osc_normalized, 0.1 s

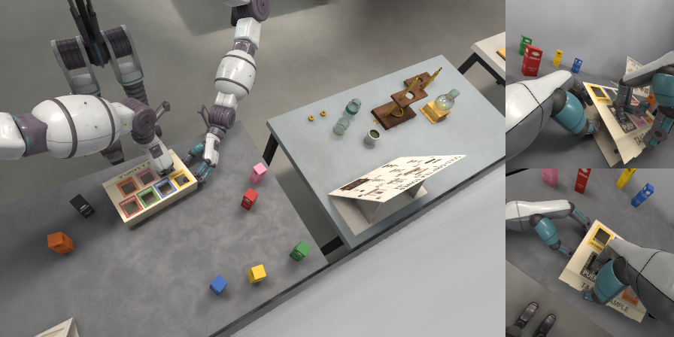R 424 29 48, -38 -4 -93, 92 11 -38, 18, tips 21 32 154, 22 86 155, 8 54 93. L 495 101 22, 9 -87 -48, -97 3 -23, 38, tips 24 -31 153, 30 -88 155, 7 -90 154. Base. Camera 978 -81 1049, -34 35 -88, 49 86 15

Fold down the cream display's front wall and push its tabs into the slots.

[-0.003, 0.003, -0.006, 0.000, -0.071, 0.000, 0.79, 0.000, 0.000, 0.000, -0.004, -0.015, 0.000, 0.000, 0.000, 0.000, 0.000, 0.000, 0.000, 0.000, 0.000, 0.000, 0.33, 0.000, 0.000, 0.000, 0.000, 0.000, 0.000, 0.000, 0.000, 0.000, 0.000, 0.000, 0.000]
